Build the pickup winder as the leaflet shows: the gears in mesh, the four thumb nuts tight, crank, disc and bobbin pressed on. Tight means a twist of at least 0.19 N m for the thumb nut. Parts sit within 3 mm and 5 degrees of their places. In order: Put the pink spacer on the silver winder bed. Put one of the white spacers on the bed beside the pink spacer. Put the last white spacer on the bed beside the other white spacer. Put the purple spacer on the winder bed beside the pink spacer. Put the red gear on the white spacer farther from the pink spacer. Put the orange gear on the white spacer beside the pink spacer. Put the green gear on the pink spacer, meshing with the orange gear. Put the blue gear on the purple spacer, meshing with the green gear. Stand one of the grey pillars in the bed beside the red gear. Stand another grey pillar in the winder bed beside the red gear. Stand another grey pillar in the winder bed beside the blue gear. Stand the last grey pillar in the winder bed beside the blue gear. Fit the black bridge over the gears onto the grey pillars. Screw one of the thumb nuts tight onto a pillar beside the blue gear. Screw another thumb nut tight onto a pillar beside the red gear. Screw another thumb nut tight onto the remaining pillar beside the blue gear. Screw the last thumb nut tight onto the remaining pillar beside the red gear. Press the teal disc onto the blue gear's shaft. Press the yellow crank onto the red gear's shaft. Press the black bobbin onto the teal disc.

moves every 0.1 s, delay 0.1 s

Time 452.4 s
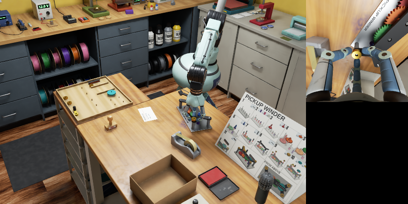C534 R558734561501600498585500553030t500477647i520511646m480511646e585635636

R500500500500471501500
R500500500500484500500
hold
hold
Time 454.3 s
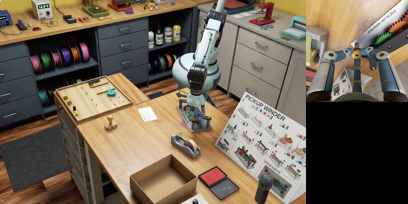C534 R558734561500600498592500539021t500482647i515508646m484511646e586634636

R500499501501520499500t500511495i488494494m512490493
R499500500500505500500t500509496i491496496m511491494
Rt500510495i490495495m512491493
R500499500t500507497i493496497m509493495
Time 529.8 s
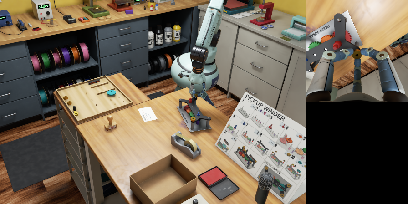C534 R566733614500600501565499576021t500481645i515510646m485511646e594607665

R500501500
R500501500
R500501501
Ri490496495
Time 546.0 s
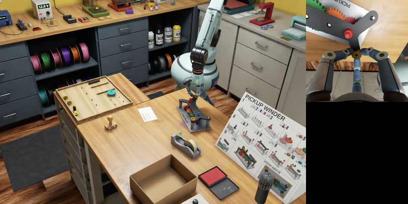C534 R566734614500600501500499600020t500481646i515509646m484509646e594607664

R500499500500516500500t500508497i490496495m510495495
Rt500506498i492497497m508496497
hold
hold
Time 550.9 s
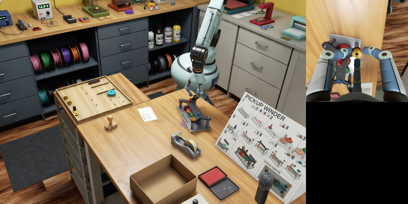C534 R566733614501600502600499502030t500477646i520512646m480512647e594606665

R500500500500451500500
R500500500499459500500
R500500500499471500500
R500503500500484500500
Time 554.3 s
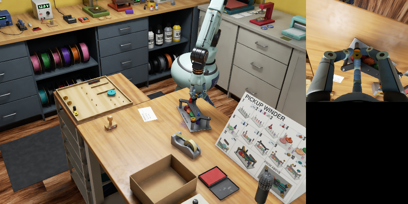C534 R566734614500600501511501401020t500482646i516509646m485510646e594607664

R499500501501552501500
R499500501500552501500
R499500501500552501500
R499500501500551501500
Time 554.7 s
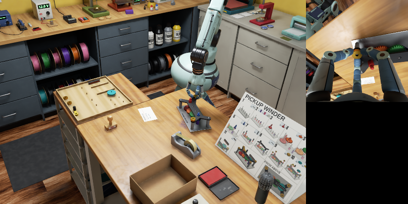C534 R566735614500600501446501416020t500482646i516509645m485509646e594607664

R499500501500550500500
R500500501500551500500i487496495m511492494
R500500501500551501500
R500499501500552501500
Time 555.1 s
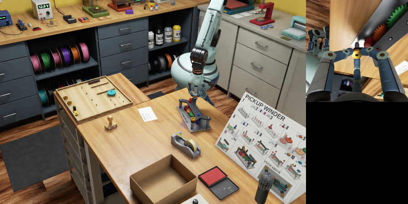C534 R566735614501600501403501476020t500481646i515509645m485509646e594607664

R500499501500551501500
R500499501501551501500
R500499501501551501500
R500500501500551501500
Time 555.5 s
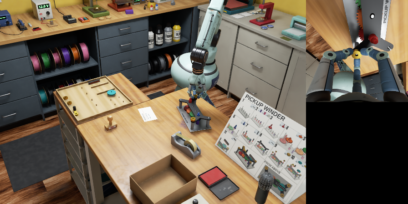C534 R566734614500600502414499551020t500481646i515509646m484509646e594607664

R500500501500552501500
R500499501500551500500
R500499500500551500500
R500500500500545501500
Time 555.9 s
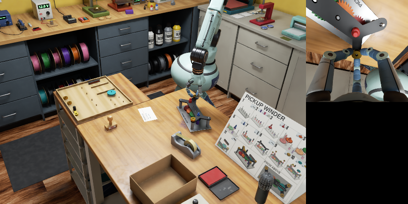C534 R566734614500600501473499596020t500481646i515509646m484509646e594607664

R500500500500535501500i489495494m513493493
R500500500500522500500
R500500500500510500500t501508497i491496496m511494495
Rt501506497i493497497m509495495
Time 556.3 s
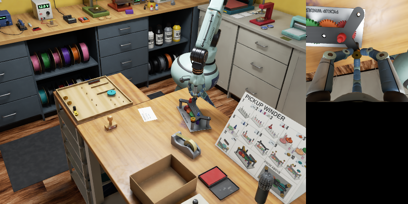C534 R566735614500600501525499597020t500481646i515509646m484509646e594607664

Rt501506497
hold
Rm509494496
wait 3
Rt500503499i496498499m505497498
Rt500501500i499500500m501500500
Rt500498500i502501500m498501500
Rt500497500m498501500
R500500500
Rt500499500i501501500
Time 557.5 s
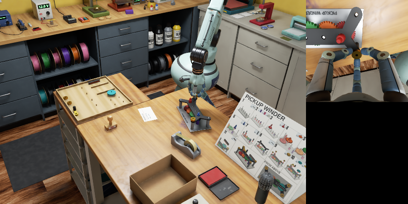C534 R566734614500600501527499596027t500478646i517511646m481511647e594607664

Ri502501500m499501500
Rt500499500i503501500m498501500
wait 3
R500497500i501500501
R500495500500498500500
R500496500500489500500
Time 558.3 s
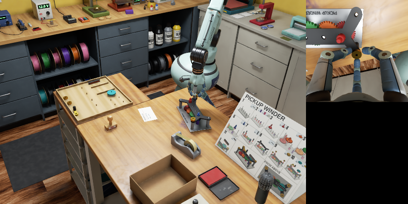C534 R566734614500600501527499596030t500477646i520512646m480512647e594607665

R500498500500478500500t500499501
R500500500500465500500
R500500500500454499500
R500500500500450499500
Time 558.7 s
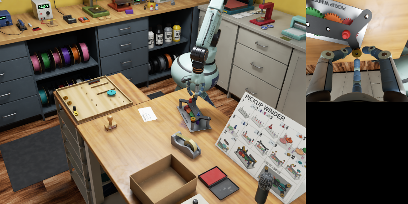C534 R566733614500600501487499599031t500476647i521512647m480512647e594607665

R500500500500449500500
R500500501500449500500
R500500501500448499500
R500500500500449499500
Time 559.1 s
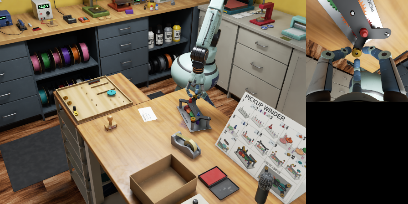C534 R566733614500600501429499570031t500476647i521512647m480512647e594606665

R500500500500449499500
R500500500500448499500
R500500500500450499500
R500500500499449500500
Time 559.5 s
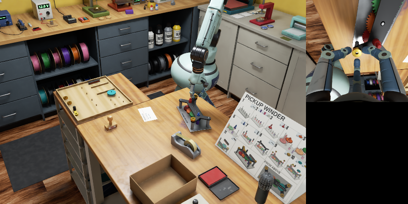C534 R566733614500600501400500491031t500476647i521512647m480512647e594606665

R500500500499449500500
R500500500500448499500
R500500500500449499500
R500500500500450499500
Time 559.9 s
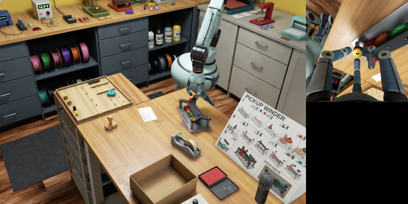C534 R566733614500600501435501424031t500476647i521511647m480512647e594606665

R501500500500449500500
R500500499500448500500
R500500499500448499500
R500500500500448499500
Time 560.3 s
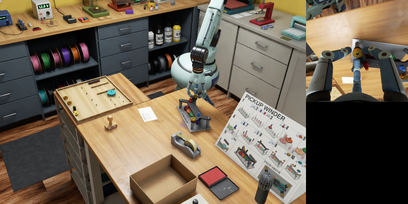C534 R566733614500600501505501400031t500476647i521511647m480512647e594606665

R500500501500449500500
R500500500500449500500
R500500500500449499500
R500500500500449499500
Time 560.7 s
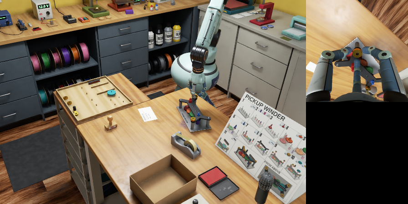C534 R566733614500600501566500425031t500476647i521511647m480512647e594606665

R500500500500448499500
R500500500499449500500
R500500500499450500500
R500500500500449499500
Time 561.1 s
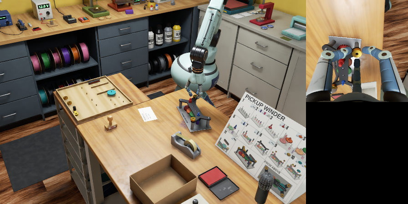C534 R566733614501600501600499502031t500476647i521511647m480512647e594606665

R500500500500451499500
R500500500500460500500
R500500500500471500500
R500502500500484500500
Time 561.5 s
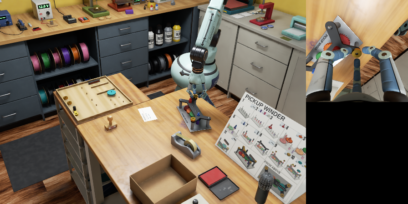C534 R566733614501600502578499562031t500476647i521511647m480512647e594607665

R500504500
R500503500
hold
hold
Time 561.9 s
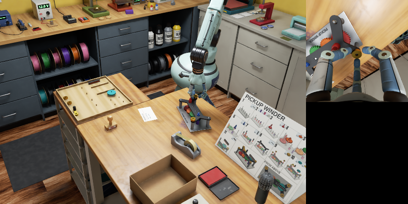C534 R566734614501600502572498569031t500476647i521511647m480512647e594607664

Rt500506500i495497500m504497500
hold
Rt500506500i495497500m504497500
Rt500502499i498499499m502499499
Rt500505497i494497497m506497497
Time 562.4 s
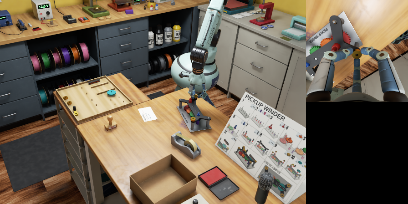C534 R566734614500600502572498569023t500481647i517509647m483510647e594607664

R500501500t500508496i490495495m510494495
Rt500510495i488493493m512493493
Rm512493494
Rt500508497i491495496m509494496
Rt500507497m508495496
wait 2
R500500500500510500500
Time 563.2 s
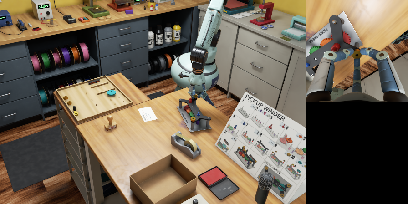C534 R566734614501600502572498569021t500482646i516509646m484510646e594607664

R500500500500523500500
R500500500500536501500
R500500500500546501500
R500500500500550501500i490495495m509493495
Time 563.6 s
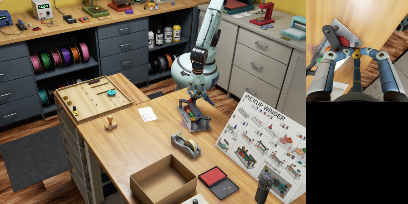C534 R566734614500600501597499526021t500482646i516508646m484510646e594607664

R500500500500550501500t500509496i489495494m510492494
R500500500500551500500t500510496i487494494m511492494
R499500500500552500500i487493493m512492493
R499500500501551501500m512492494
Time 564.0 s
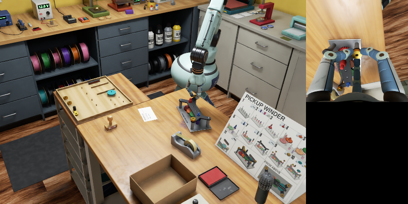C534 R566734614501600501592500461020t500482646i515509646m484509646e594607664

R500500500501551501500
R500500500500552501500
R499500500500551501500
R499500500500552501500
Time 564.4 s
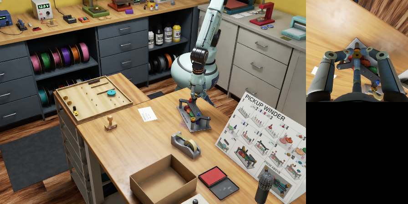C534 R566734614500600501539501408020t500482646i516509646m484510646e594607664

R499500500500552500500
R499500500500551500500
R499500500500551501500
R500500500501551501500
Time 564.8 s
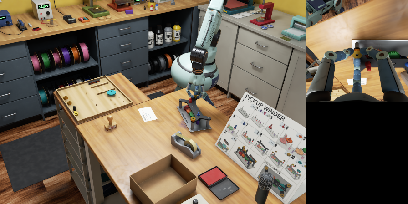C534 R566734614501600501464501407020t500482646i516508646m485509646e594607664

R500500500501552501500
R499500501500551501500
R499500501500551501500
R499500501500552501500
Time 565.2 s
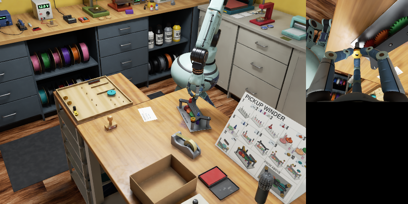C534 R566734614500600502406501467020t500482647i516508646m485509646e594607664

R500499500500551501500
R500500500500551501500t500511495i486495493m510491494
R500500500500551501500
R500499500500551500500
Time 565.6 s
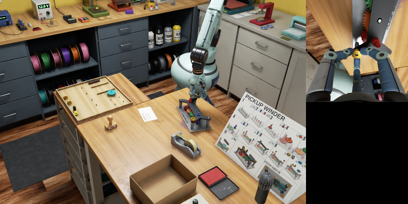C534 R566734614500600502405500532020t500482647i515508646m484509646e594607664

R500500501500552500500
R500500501501551501500
R500499501501551501500
R500500501500551501500i488493494m512493494
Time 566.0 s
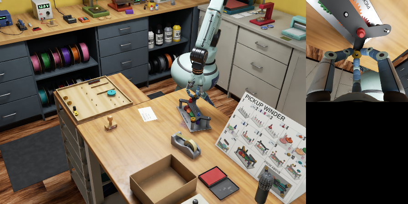C534 R566734614501600502464499593020t500482646i515509646m483508646e594607664

R500500501500549501500
R500499500501540501500
R500499500501530500500
R500499500500516500500
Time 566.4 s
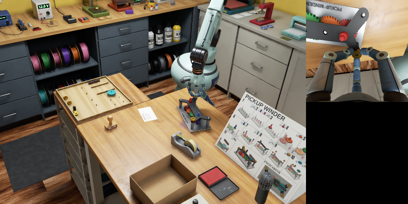C534 R566734614501600502523498597020t500482646i515508646m484509646e594607664

Rt500509496i490495495m510493495
hold
R500500500500500500500i489495495m510492494
Ri490495496m509493495
Rt500507497i492496497m508494496
Rt500506498i493497497m506495497
Rt500502499i497499499m502498499
Rt500499500i501500500m499500500
Rt500497500i503502500m497501500
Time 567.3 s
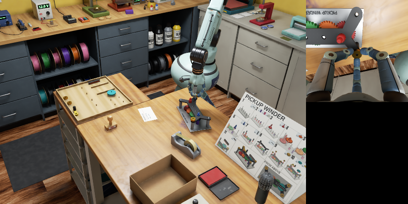C534 R566734614501600501527498596022t500481647i516509647m483510647e594607664

Rt500497500m497502500
hold
Rt500498500i502501500m499501500
hold
Ri501501500
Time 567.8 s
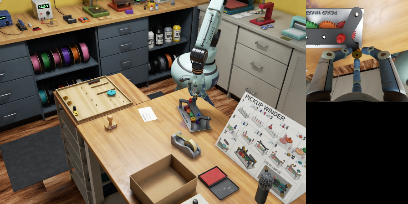C534 R566734614501600501527498596029t500477647i519511647m480511647e594607664

Ri501501500
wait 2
R500497500
R500494500500498500500
R500495500500490500500
R500498500500478500500
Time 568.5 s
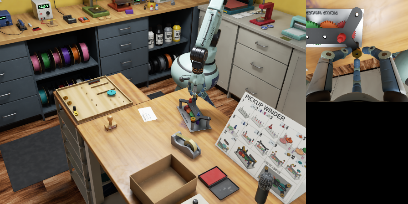C534 R566733614501600501526498596030t500477647i520512647m480511646e594607665

R500500500500464500500
R500501500500455499500
R500501501499450499500
R500500501499449499500
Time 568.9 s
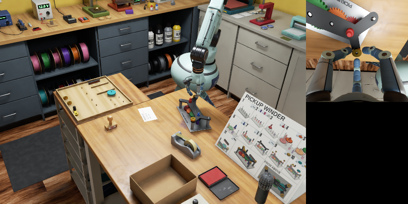C534 R566733614501600502469499595030t500477647i520512647m480511646e594607665

R500499500500449499500
R500500500500449499500
R500500500499448499500
R500500500499449499500
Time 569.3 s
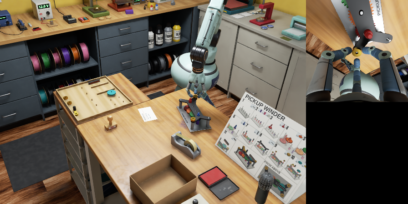C534 R566733614501600502416500555030t500477647i520512647m480511646e594606665

R500500500500450499500
R500500500500449499500
R500500500499449499500
R500500500499449499500
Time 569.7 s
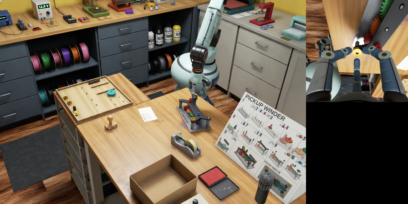C534 R566733614501600501404501472030t500477647i520512647m480511646e594606665

R500500500500449499500
R500500500500449499500
R500500500499449499500
R500500500499449499500
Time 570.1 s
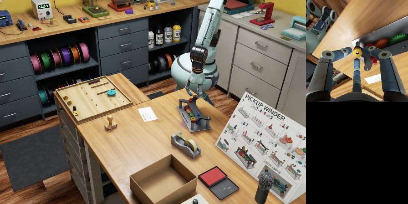C534 R566733614501600502450502413030t500477647i520512647m480511646e594606665

R500500500500449500500
R500500499500449500500
R500500499500449499500
R500500500500449499500
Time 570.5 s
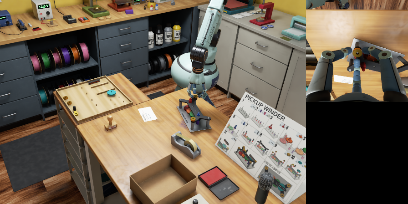C534 R566733614501600502514502401030t500477647i520512647m480511646e594607665

R500500501499449499500
R500500500499448499500
R500500500499448499500
R500500500500448499500
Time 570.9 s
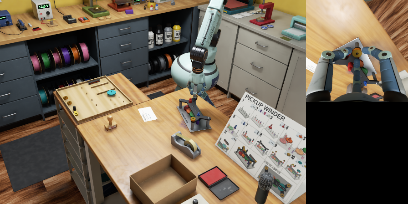C534 R566733614501600502585500447030t500477647i520512647m480511646e594607665

R500500500500449500500
R500500500499449500500
R500500500499449499500
R500500500500451499500
